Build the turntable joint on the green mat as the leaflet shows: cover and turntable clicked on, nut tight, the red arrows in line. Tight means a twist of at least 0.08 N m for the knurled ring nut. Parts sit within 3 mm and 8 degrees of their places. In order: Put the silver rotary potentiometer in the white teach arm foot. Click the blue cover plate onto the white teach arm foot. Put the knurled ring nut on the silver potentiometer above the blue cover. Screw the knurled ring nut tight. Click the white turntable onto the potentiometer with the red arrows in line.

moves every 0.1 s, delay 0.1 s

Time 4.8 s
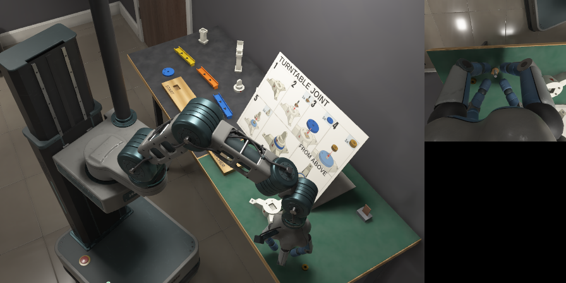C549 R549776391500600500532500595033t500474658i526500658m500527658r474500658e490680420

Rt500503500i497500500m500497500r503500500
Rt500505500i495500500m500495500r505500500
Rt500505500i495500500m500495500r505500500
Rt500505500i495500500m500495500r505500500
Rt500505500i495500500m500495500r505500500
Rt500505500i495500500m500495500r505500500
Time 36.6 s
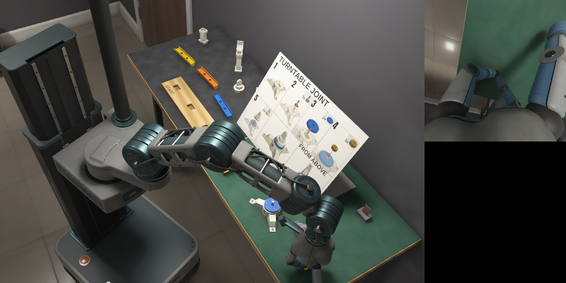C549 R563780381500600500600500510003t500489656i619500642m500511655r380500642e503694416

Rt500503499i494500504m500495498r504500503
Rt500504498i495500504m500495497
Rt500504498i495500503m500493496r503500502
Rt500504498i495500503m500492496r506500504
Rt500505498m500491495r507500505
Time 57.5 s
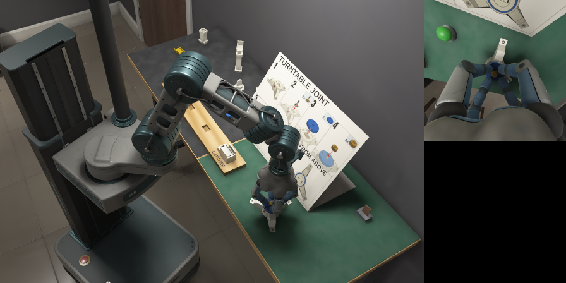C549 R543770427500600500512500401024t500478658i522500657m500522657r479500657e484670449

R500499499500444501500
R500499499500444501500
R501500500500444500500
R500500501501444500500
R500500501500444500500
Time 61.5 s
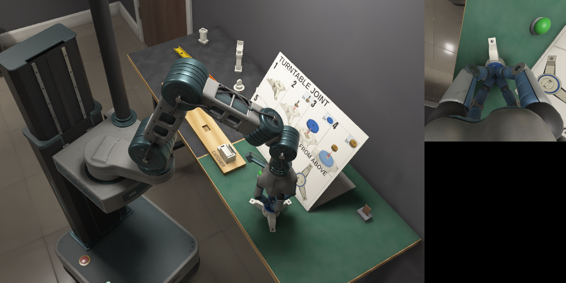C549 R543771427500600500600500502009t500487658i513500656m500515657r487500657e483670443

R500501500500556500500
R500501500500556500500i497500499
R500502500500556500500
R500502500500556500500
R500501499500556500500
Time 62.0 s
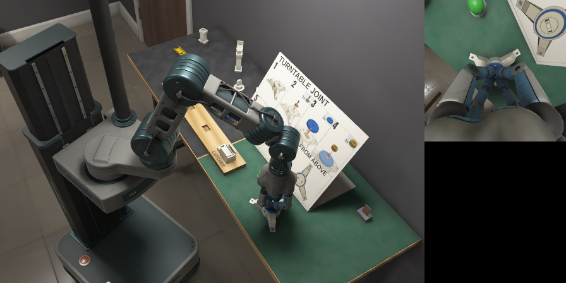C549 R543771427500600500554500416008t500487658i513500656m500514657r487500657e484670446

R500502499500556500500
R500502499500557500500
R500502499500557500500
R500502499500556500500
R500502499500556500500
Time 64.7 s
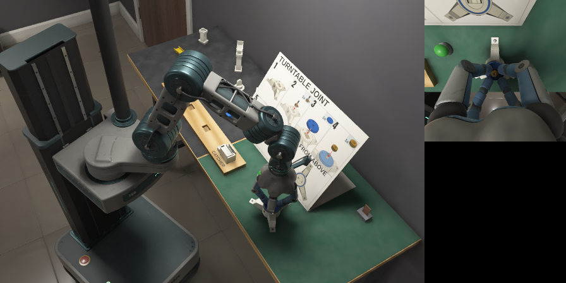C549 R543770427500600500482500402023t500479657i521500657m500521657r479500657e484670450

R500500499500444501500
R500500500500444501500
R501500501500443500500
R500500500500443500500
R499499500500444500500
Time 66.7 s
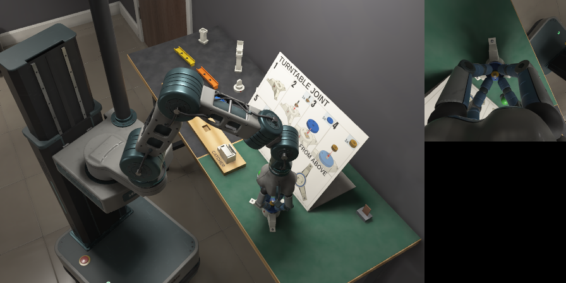C549 R543770427500600500438500579024t500479657i521500657m500522657r479500657e480671435

R500500500500478499500
R500499500500494500500
hold
hold
R499501500500502500500t500504500i496500500m500496500r504500500
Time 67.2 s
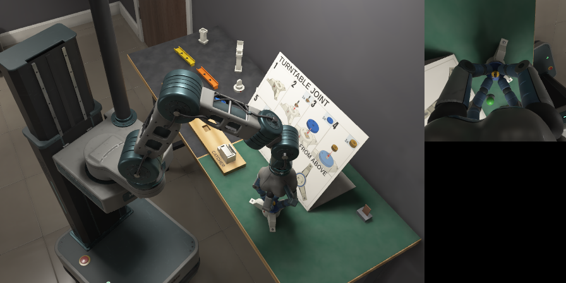C549 R543770427500600500412500548024t500479657i521500657m500522657r479500657e480671434

R499503500500503500500
R500503500500509500500t500504500i496500500m500496500r504500500
R500502499500518500500t500504500i496500500m500496500r504500500
R500501500500534500500t500504500i496500500m500496500r504500500
R500500500500548500500t500504500i495500500m500496500r499500500
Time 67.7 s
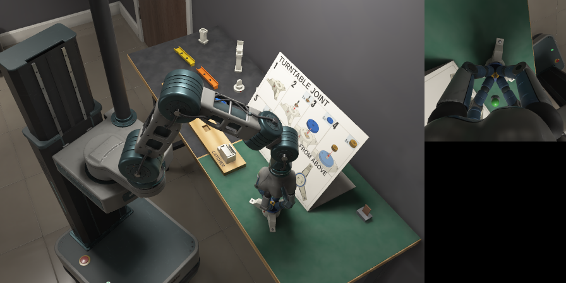C549 R543771427500600500424500565013t500484657i516500657m500517657r484500657e480671434

R500500500500555500500t500501500i499500500m500499500r501500500
R500500500500556500500t500503498i495500497m500495497r507500497
R500501500500556500500i495500496m500494496r508500496e503498510
R500501500500556500500r507500497
R500500500500556500500
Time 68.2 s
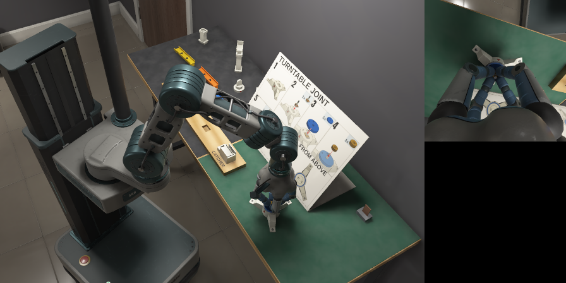C549 R543771427500600500512500599010t500486657i514500657m500515657r485500657e481670437

R500501500500556500500i495500498m500496498r505500498
R500501500500557501500
R501501500500557501500
R501501499500556500500
R500501499500556500500
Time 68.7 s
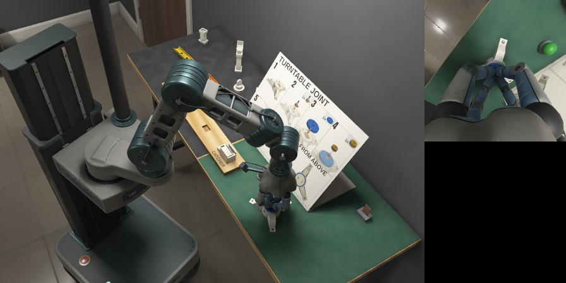C549 R543771427500600500587500550009t500486657i514500656m500514656r485500657e483670441

R500501500500556500500
R500501500500556500500
R500501499500556500500
R500501499500556500500
R500501499500557500500
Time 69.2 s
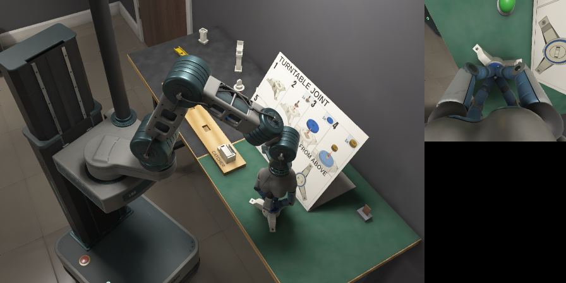C549 R543771427500600500583500444009t500486657i514500656m500514656r486500657e483670445

R500501499500557500500m500497499
R500501499500556500500
R500501499500556500500
R500501499500556500500
R500501500500556500500
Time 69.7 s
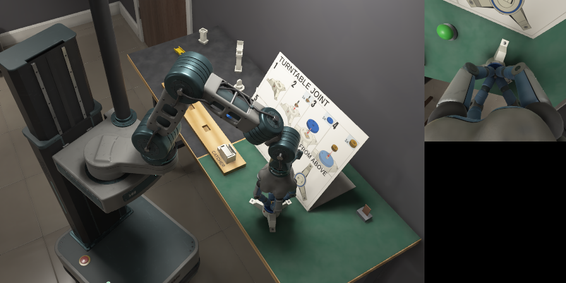C549 R543771427500600500496500400009t500486657i514500656m500514656r486500657e484670449

R500501500500556500500
R500501500500557501500
R500501499500557501500
R500501499500556500500
R500501499499556500500
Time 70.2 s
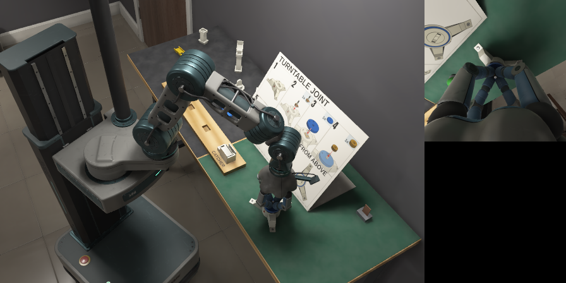C549 R543771427500600501412500452009t500486657i514500656m500514656r486500657e486671452

R500501499499552500500
R500501499500534500500
Ri497500499r505500497
hold
hold
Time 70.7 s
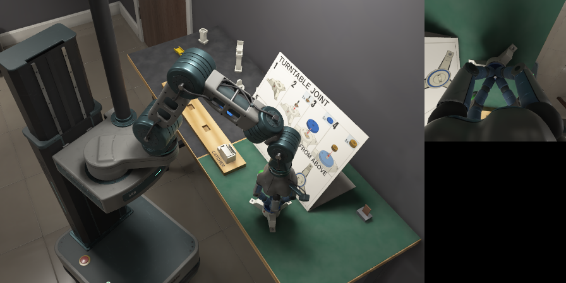C549 R543771427500600500401500510009t500486656i513500656m500514656r486500656e486671454

Rt500501499i499500499m500499499r502500499
R500500499500496500500t500499500i500500499m500501500r499500501
R500499499500490500500t500497500i502500500m500502500r497500501
R500499500500481500500t500495500i504500500m500504500r495500500
R500499500500466500500i505500500m500504500r495500500
R501499500500452500500t500497500i504500500r496500500
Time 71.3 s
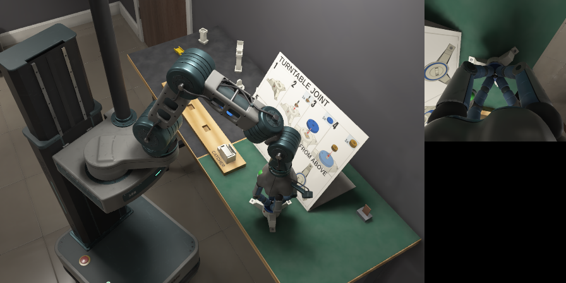C549 R543771427500600500400500490015t500482656i516500656m500517656r483500657e486671453

R500499500500445500500t500498501i504500501m500503501
R500499500500444500500t500498501m500503501r498500500
R500500500500444500500t500498501
R500500500500444500500i502500501
R500500500500444500500
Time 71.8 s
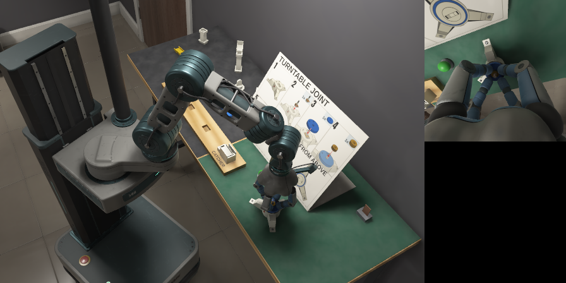C549 R543770427500600500453500412023t500479657i520500657m500521657r479500657e485670451

R500500500500444500500
R500500500500444500500e499500496
R500500500500444500500r500500501
R500500501500443500500
R500500500500443501500
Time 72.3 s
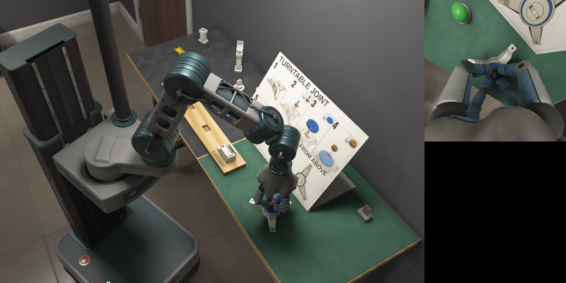C549 R544770427500600500542500409023t500479657i522500658m500521657r479500657e484670448

R499500499500444501500
R499500500500444500500
R499500500501444500500
R500500500500444500500
R501500500500444500500
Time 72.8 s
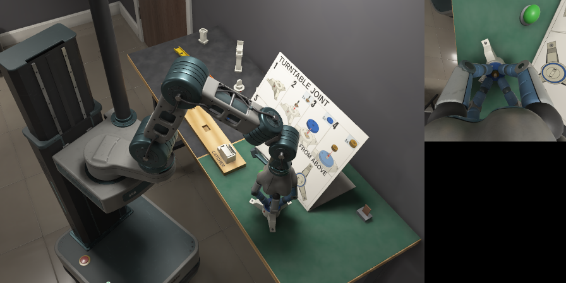C549 R543770427500600500599500489023t500479657i522500658m500521657r479500658e483670444

R500500500500444500500
R500500499500444500500
R500500499500444500500
R500500500500444500500
R500500500500444500500
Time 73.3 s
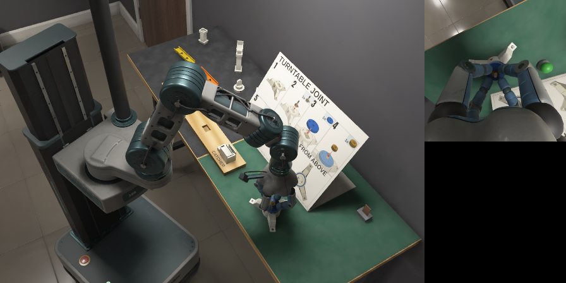C549 R543771427500600500561500579023t500479657i522500658m500521657r479500658e482670440

R500500500500444500500
R500500500500444500500
R500500500500444500500
R500500500500444500500
R500500500500444500500
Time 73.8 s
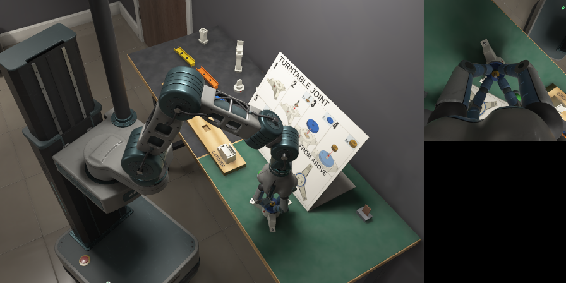C549 R544771427500600500465500594023t500479657i522500658m500521657r479500658e481671436

R500499500500448500500
R499500500500466500500
hold
R500500500
hold
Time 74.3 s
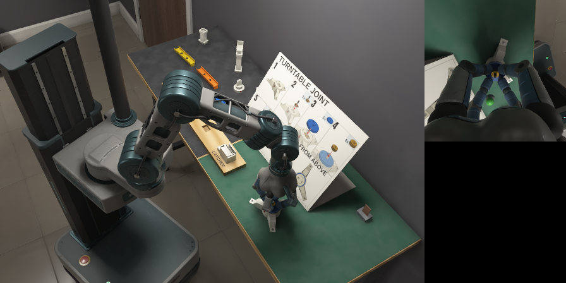C549 R543771427500600500412500548023t500479657i522500658m500521657r479500658e480672434

hold
R500500500500501500500t500505500i495500500m500496501r506500500
R500501500500503500500
R500502500500509500500t500505500i494500500m500495500r506500500
R500502500500518500500t500505500i494500500m500494500r506500500
R500501501500533500500t500505500i494500500m500494500r506500500
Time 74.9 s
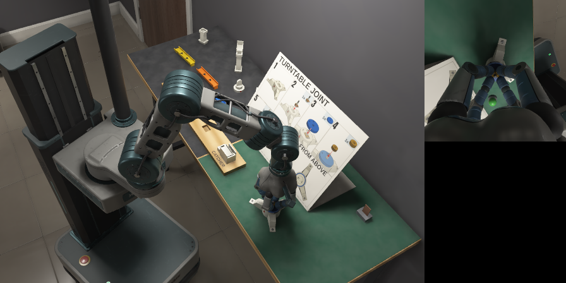C549 R544771427500600500417500556013t500484657i516500658m500517658r485500658e480672434

R500501501500546500500t500501499i498500499m500499499r502500499
R500501500500552500500t500503498i494500496m500495496r506500496
R500502500500554500500t500505497i491500495m500492495r509500495e503498509
R499501500500554500500r509500495
R499501500500553500500m500494497
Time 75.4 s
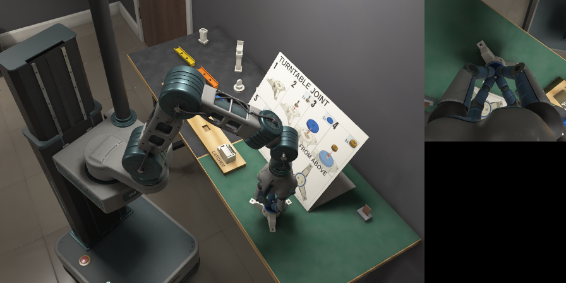C549 R544771427500600500478500598008t500486657i515500657m500514657r487500658e481671437

R500501500500553500500m500496498
R500502500500554501500r506500497
R500503500500554501500i494500497m500495498r506500497
R500503500500553500500
R499502500500553500500
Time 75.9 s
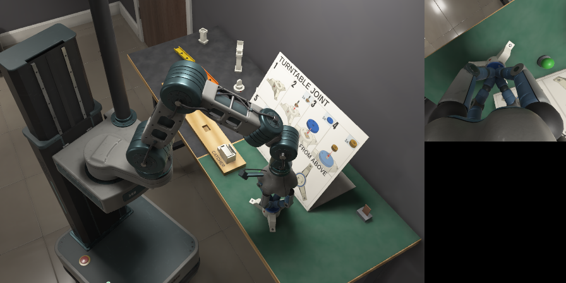C549 R544771427500600500575500566003t500488656i511500656m500511655r490500656e482670440

R500502500500553500500
R500502500500554500500
R500503500501552500500
R500506500501540500500
R500509500500527501500
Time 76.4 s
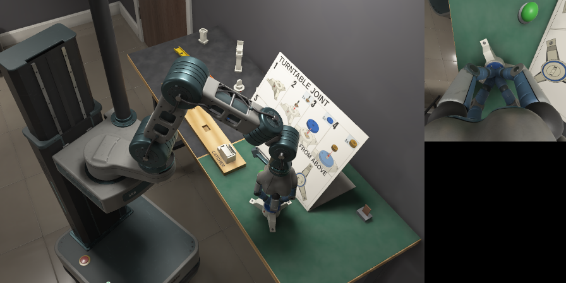C549 R543771427500600500598500478003t500488656i511500656m500510655r490500656e483670444

R500512500500521501500
R500515501500521501500
R500516501500529500500
R500516500500537501500
R500516500501541501500
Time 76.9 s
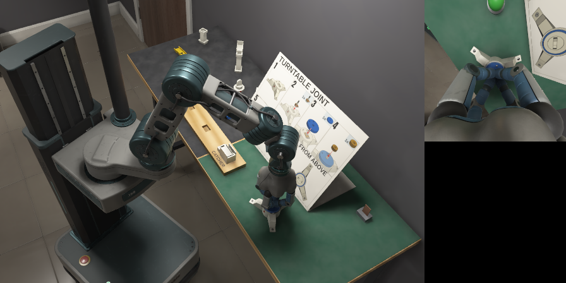C549 R543771427501600499581499442001t500490655i509500655m500510655r491500655e484670445

R500516501501542501500
R500516501500543501500
R501516501500543501500
R501516500501543501500
R501516500501542501500
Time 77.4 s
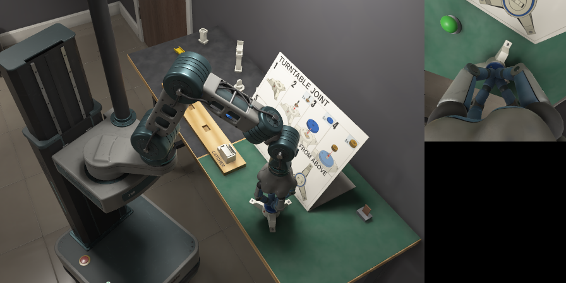C549 R543771427501600500519499402001t500490655i510500655m500510655r491500655e484670448

R501516500500542501500
R501516500500543501500
R501516500500543501500
R501516500500543501500
R501516500500543501500
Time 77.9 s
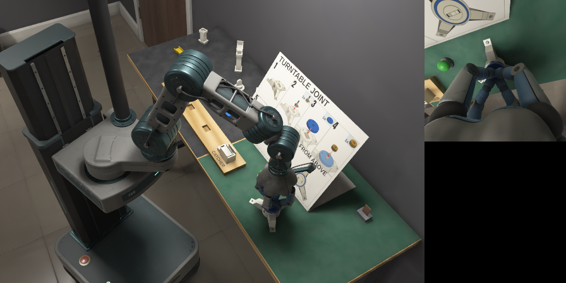C549 R543771427501600500446500416001t500489655i510500655m500510655r491500655e485671451

R501516500500543501500
R501516500501542501500
R501516500501540501500
R501516500500526501500
hold
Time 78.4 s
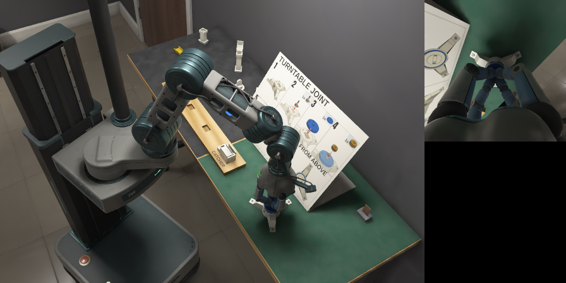C549 R543771427501600500403501475002t500489655i510500655m500510655r490500655e486671453

hold
hold
R501517500501506501500
R501518500501513501500
R501518500501516501500
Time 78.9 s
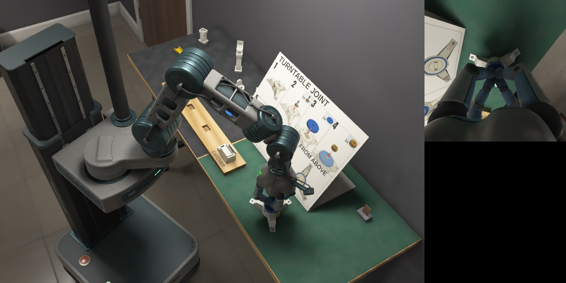C549 R543771427501600500401501490001t500489655i510500655m500510655r490500655e486671453

R501519500500516502500
R501519500500516502500
R501519500501516501500
R501518500501511501500
hold
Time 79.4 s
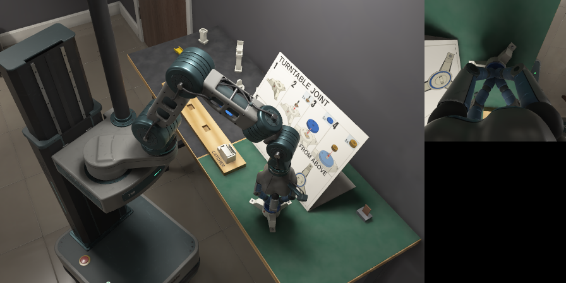C549 R543771427501600500402501518001t500489655i510500655m500510654r490500654e486672454

hold
R501513500i497500499m500498499r504500499
R501509500t500501500i499500500m500499500r501500500
R501504500t500499500i501500500m500501500r499500500
R501498500t500496500i503500500m500503500r497500500
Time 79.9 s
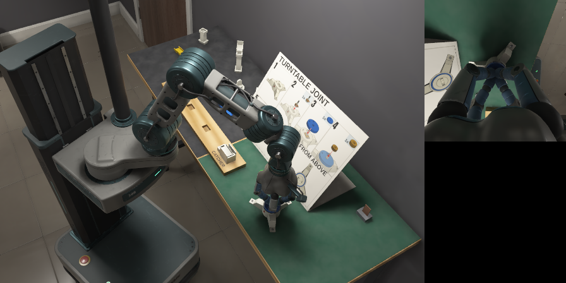C549 R543771427501600500402501520002t500489655i511500655m500510655r490500655e486672454

R500490499500497500500t500494500i505500500m500505500r495500500
R500480499500494500500t500482501i519500501m500519501r481500501
R500467498500488500500t500483502i518500502m500518502r482500502
R500456498500482500500r486500502
R499450501500476500500i506500501m500506501
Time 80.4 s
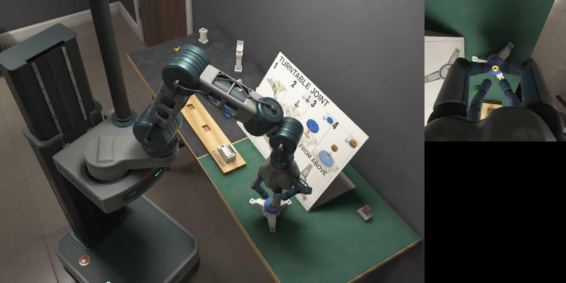C549 R544760427500600500400500507038t500471657i528500657m500528656r472500656e483670455

R497450504500473501500
R493456513500470501500t500499500
R487463524501469501500r499500500
R480475536501468501500e475494521
R476486544500469500500e471494525
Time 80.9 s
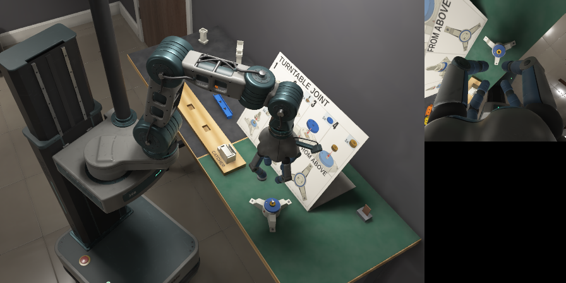C549 R540737434500600500409500458044t500468657i531500657m500531657r469500657e473666458

R476495548500469500500
R476499548500470501500
R475500548501470501500
R474499550501469501500
R475499549500468501500
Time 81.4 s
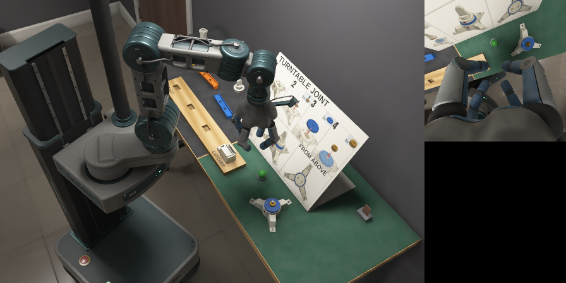C549 R528735456500600500441500419044t500468657i531500657m500531657r468500657e457664470

R478501549500469501500
R482501550501469501500
R484499551501469501500
R487499552501469500500
R490500554500469500500
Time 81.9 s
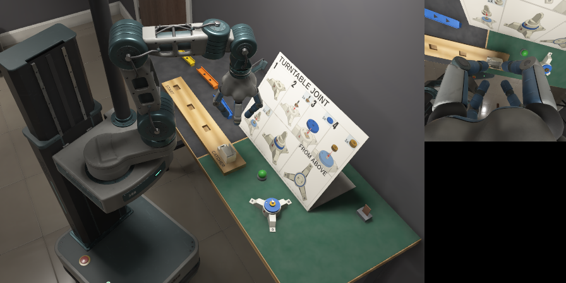C549 R517734485500600500501500400044t500468657i531500657m500531657r468500657e446665474

R494500553500469500500
R497500551501469501500
R500500550501469501500
R503501551501469500500
R506501554501469500500
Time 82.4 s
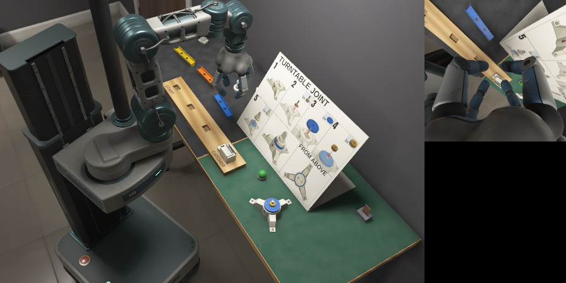C549 R514734513499600499555500416044t500468657i531500657m500531657r468500657e450664479

R508501555501469500500
R511501554501469500500
R513501553501469499500
R514502552501470499500
R513504551501470500500
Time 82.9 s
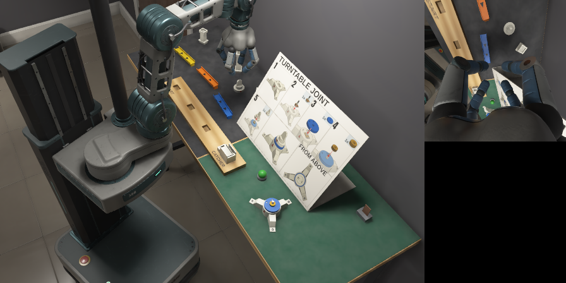C549 R520735541499600499591500459044t500468657i531500657m500531657r468500657e464666493

R512512548501470500500
R510521542501470499500
R507532529501470499500
R504541516501470499500
R503546506501475500500
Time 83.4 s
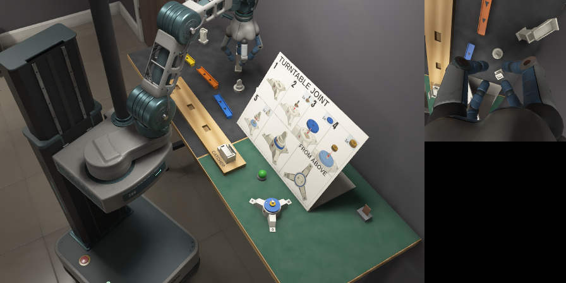C549 R524746562500600499599501513044t500468657i531500657m500531657r468500657e475674509

R502545501501481500500
R501536499501487500500
R501524498501493499500
R500512499
R500503499500500500500
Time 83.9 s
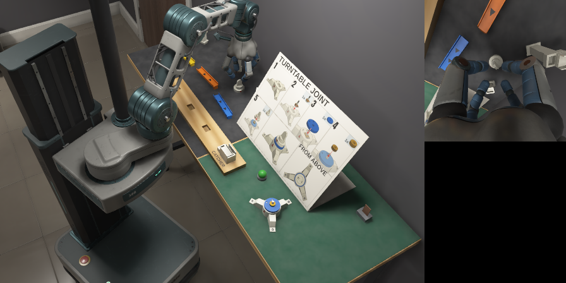C549 R525764563500600500592500539044t500468657i531500657m500531657r468500657e479677512

R501500499500500500500
hold
R500500500
R499504501
R499512502
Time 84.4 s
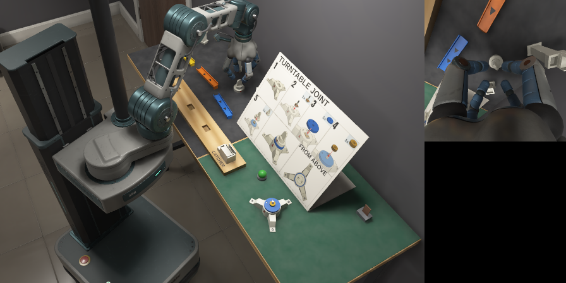C549 R525764563500600500592500539044t500468657i531500657m500531657r468500657e479677512

R499519502
R499521500
R500519500
R500518500
R500515500
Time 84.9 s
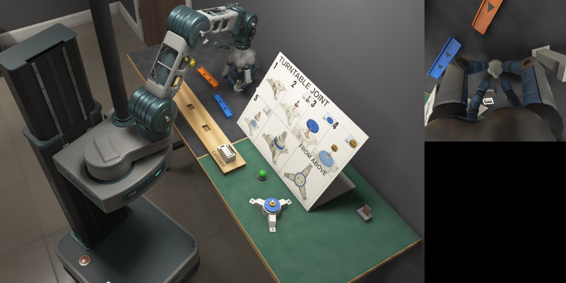C549 R525774564500600500592500539044t500468657i531500657m500531657r468500657e481679514

R499511500
R499506501
hold
R500500500
hold
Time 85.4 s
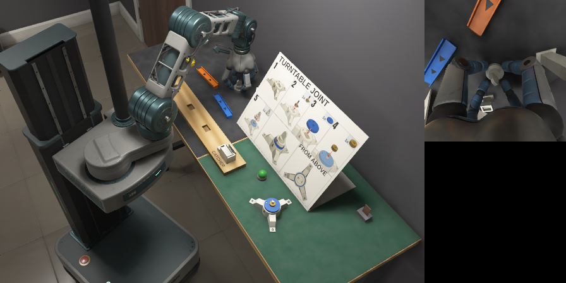C549 R525778564500600500592500539044t500468657i531500657m500531657r468500657e482681516

hold
R500500500t500504500i496500500m500496500r504500500
hold
Rt500504500i496500500r504500500
Rt500504500i496500500m500496500r504500500
Rt500504500i496500500r504500500
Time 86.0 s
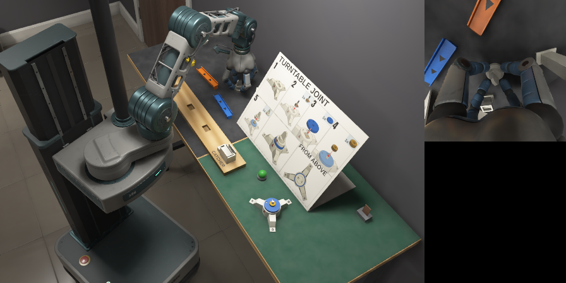C549 R525778564500600500592500539037t500472657i528500657m500528657r472500657e482681516

Rt500504500i496500500m500496500r504500500
Rt500504500i496500500m500496500r504500500
Rt500504500i496500500m500496500r504500500
Rt500505500i496500500m500496500r504500500
Rt500505500i496500500m500496500r504500500
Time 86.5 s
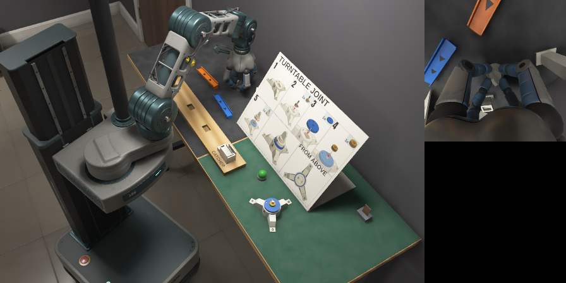C549 R525778564500600500592500539025t500478657i522500657m500523657r478500657e482681516

Rt500501499i498500499m500498499r502500499
Rt500504498i494500497m500494497r506500497
Rt500507496i489500494m500489494r511500494
Ri488500494m500488494r512500494
Ri489500495m500489495r511500495
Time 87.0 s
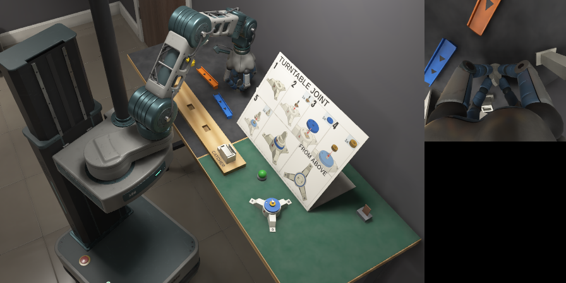C549 R525778564500600500592500539022t500480657i520500657m500521657r479500657e482681516

hold
R500495500
R500487500500501500500
R499475500500504500500
R498462498500507500500
R494457490500510500500
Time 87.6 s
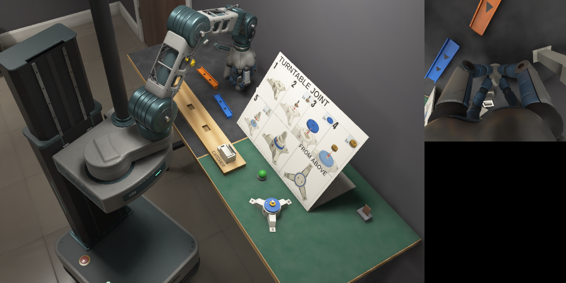C549 R525773564500600500593500537022t500480657i520500657m500521657r479500657e481679514

R487460476500513500500
R481470463500514501500
R478481455500514501500
R477491451499514501500
R479497450499515501500e473487464
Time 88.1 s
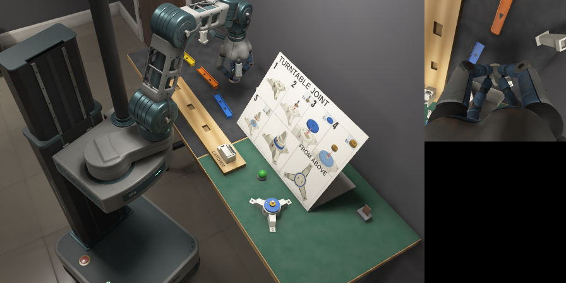C549 R519756553500600501598500518022t500480657i520500657m500521657r479500657e471669499

R485500448499515501500
R492501447499515500500
R500501445499515500500
R505501445499514501500
R509501445499514501500
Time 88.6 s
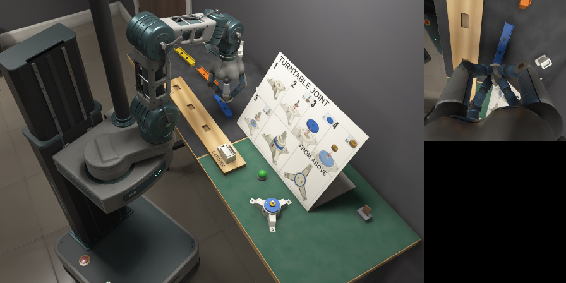C549 R511755524501600500599499489022t500480657i520500657m500521657r479500657e458664480

R512501446500514501500
R514500446500515500500
R517499447499515500500
R518499448499514500500
R518500447499514500500
